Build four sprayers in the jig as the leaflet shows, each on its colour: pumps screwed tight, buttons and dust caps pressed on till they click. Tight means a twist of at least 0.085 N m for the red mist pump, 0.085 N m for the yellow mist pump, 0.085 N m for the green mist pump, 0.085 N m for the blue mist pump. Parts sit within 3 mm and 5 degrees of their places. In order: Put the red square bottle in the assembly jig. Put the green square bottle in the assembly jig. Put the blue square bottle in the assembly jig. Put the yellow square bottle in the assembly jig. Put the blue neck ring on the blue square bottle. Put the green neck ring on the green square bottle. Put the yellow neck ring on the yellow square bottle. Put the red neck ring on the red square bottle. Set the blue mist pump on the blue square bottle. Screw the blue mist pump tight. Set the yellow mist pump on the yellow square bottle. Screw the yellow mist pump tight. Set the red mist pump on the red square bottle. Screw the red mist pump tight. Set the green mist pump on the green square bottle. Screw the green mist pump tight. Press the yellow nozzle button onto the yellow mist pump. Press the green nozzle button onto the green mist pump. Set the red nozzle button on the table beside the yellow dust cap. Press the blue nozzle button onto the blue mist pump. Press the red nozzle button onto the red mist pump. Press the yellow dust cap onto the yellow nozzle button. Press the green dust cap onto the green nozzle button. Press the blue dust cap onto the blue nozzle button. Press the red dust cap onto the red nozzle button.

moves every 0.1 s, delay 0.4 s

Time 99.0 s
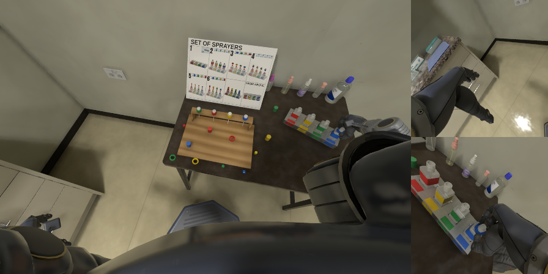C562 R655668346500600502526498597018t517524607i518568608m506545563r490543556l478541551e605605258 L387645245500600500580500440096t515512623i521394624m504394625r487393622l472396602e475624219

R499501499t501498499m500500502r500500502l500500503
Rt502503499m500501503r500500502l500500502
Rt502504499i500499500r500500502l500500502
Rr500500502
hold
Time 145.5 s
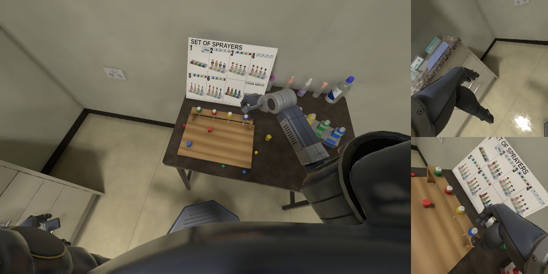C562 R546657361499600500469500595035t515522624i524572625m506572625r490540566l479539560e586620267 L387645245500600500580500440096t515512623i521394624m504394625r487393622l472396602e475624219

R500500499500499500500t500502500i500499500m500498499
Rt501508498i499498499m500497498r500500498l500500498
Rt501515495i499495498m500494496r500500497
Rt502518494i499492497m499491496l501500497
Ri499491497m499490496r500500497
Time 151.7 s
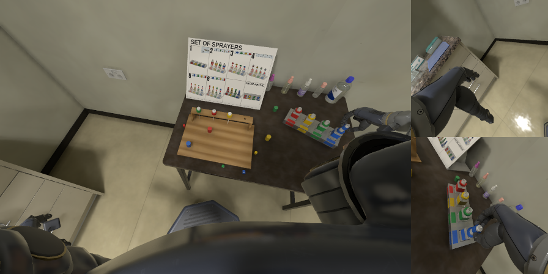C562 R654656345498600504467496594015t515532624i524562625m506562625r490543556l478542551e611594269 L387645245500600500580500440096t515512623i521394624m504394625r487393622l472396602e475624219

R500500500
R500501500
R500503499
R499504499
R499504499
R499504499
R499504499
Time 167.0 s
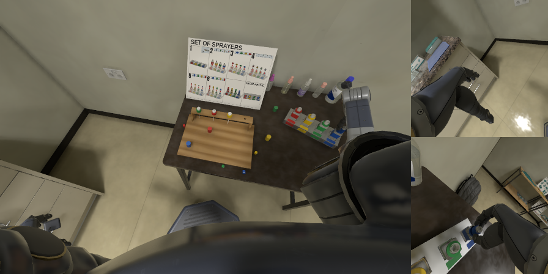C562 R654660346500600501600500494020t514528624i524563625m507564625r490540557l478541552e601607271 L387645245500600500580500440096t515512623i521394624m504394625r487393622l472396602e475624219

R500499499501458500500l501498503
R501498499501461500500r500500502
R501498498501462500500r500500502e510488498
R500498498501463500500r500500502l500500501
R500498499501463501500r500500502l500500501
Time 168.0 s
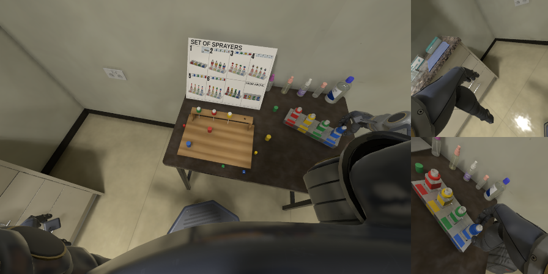C562 R655660345499600500507500600033t515523624i523571625m506570625r490540565l479538558e610598260 L387645245500600500580500440096t515512623i521394624m504394625r487393622l472396602e475624219

Rt500502500i500498500m500499500
Rt501508497i499497498m500498498r500500498l500500499
R500499498500501500500t502516495i499493497m500495497r500500497l501500497
R500499499500503500500t503520493i499490496m500491496
R499500499500515500500t502517495r500500497
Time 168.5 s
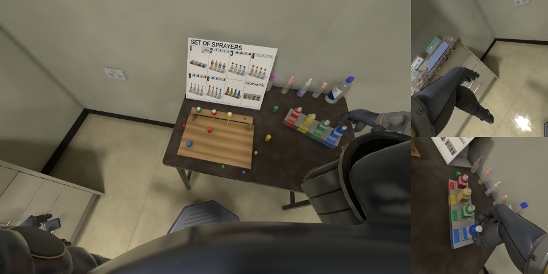C562 R654660346499600500468500595018t514529625i524562626m506562626r490540566l479539559e612592271 L387645245500600500580500440096t515512623i521394624m504394625r487393622l472396602e475624219

R499500498500529500500t502518494i498488496m499491497r500500497l501500498
R498499498500535500500i498489497l500500498e488524467
R498498498500537500500i498490497r500500497l500500498e482527477
R499499499500538499500t504518494l500500498
R499499500500538499500r499500497l500501498e488515490
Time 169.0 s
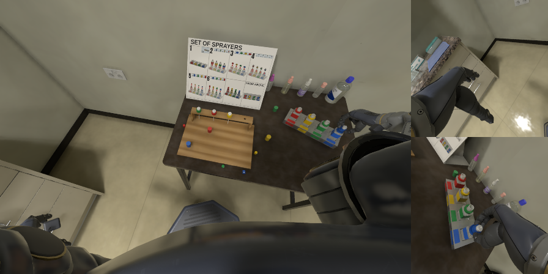C562 R655661345499600499484500599015t515532623i524562625m507562624r491540563l479539556e611596262 L387645245500600500580500440096t515512623i521394624m504394625r487393622l472396602e475624219

R498499500500538500500
R499499500500539500500
R499500500500541500500t503519494r500501498l500501498
R499500500500545500500e491508525
R499500500499548500500
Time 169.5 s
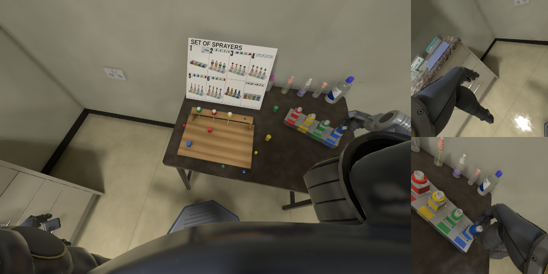C562 R654660345499600500552500585015t514532624i524562625m506561624r490540559l479540553e604607255 L387645245500600500580500440096t515512623i521394624m504394625r487393622l472396602e475624219

R499500500499550500500e502490541
R499499500499540499500r500502499l500501500
R499499499499520499500
hold
hold
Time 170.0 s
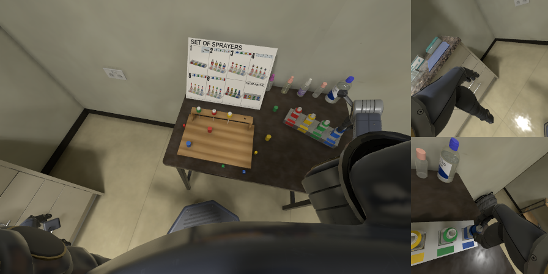C562 R654660346499600502598500518015t514532624i524562625m505561624r490541556l478541551e601608269 L387645245500600500580500440096t515512623i521394624m504394625r487393622l472396602e475624219

hold
hold
Rt503514496i498492498m500494498
Rt501505499i499497499m500498499
R499499499500499500500t500499500i500501500m500501500
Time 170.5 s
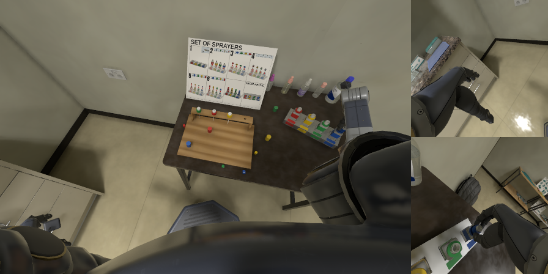C562 R654661346501600501600499491015t514532624i524562625m505561625r490543556l478542551e601606273 L387645245500600500580500440096t515512623i521394624m504394625r487393622l472396602e475624219

R499499499500495500500t500498500i500502500m500502500
R499499499500478501500t500497500i500503500m500503500
R500499498500460501500t500496500i500504500m500504500
R500499497501453500500t501494500i500506500m500506500r500498504l501498502
R500498498501452500500t501496500r500499504l500499503
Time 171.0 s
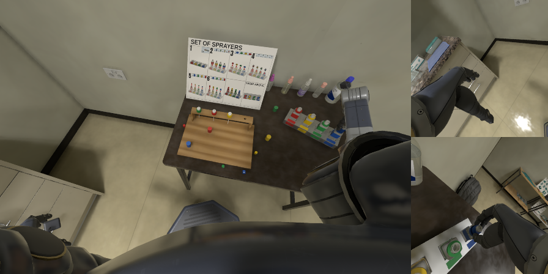C562 R654661346501600500600499494019t514530624i524564625m506563625r490543556l478542551e601607273 L387645245500600500580500440096t515512623i521394624m504394625r487393622l472396602e475624219

R500499498501455500500m501504500r500498507l501498506
R500499498501460500500t500499500l500499504
R500499499500463500500r500500504
R501498499500464500500r500500502l500500502
R501498499501464500500r500500502
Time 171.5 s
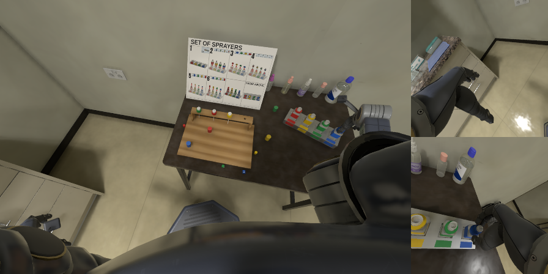C562 R654661346499600500572500570031t515524624i524570625m506569625r490541560l478540554e604606256 L387645245500600500580500440096t515512623i521394624m504394625r487393622l472396602e475624219

R500498499501464500500e506491518
R500498499501464500500r500500502l500500502
R500499500501465500500
R500499500500469500500t500504500i500495500m500496500
R499498500500481500500t500511500i500489500m500489500l501500500
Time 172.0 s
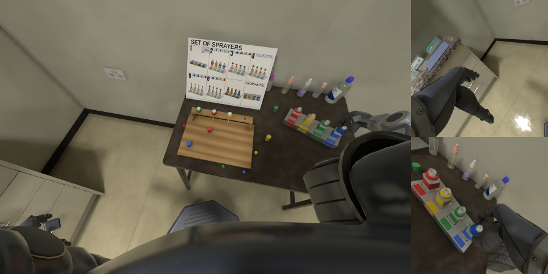C562 R654661346499600500510501599032t515523624i524570625m507570625r490541565l478540558e609599258 L387645245500600500580500440096t515512623i521394624m504394625r487393622l472396602e475624219

Rt500506500i500494500m500495500
R499499498500500500500t501506499r500500499
Rt502513496i499495498m499496498r500500497l500500498
R500499499500501500500t502520493i498491496m499492496
R500499499500504500500i498490496m499491496r500500497l501500497
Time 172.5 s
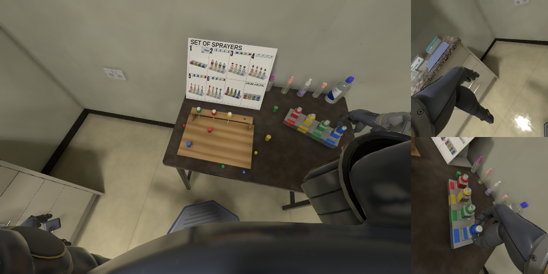C562 R654661346499600500467500595019t515530624i524563626m507563625r490541566l479539559e612592271 L387645245500600500580500440096t515512623i521394624m504394625r487393622l472396602e475624219

R500499499500515499500i498489497m500491497r500500497
R499500498500526499500l501501498
R498499498500530500500r500500497l500500498
R498499498500527500500l500500498
R499499500501516500500r500500497l500500498
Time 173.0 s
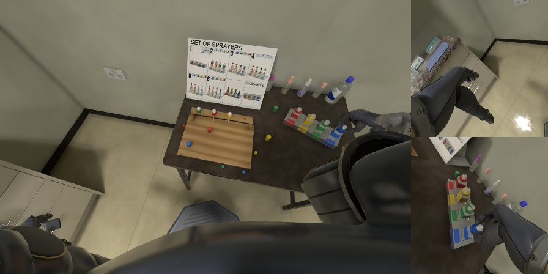C562 R655661346499600500478500598015t514533623i523563625m506563624r490541562l479540556e611594267 L387645245500600500580500440096t515512623i521394624m504394625r487393622l472396602e475624219

R499499500t502514495i499492497m500493497l500500498
R499499499500501500500t502511497i499494498m500495498r499501497l500501498
Rl500501498
hold
R499499499500502500500r500501499l500501499
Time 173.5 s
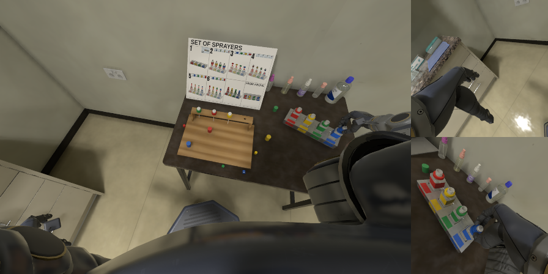C562 R655661346499600501515499599015t514533623i524562625m506563625r491540559l479540553e610599257 L387645245500600500580500440096t515512623i521394624m504394625r487393622l472396602e475624219

R499499499500508500500e497505497
R499499499500515500500
R499498500500517500500
R499498499500517500500
R499499499500518500500
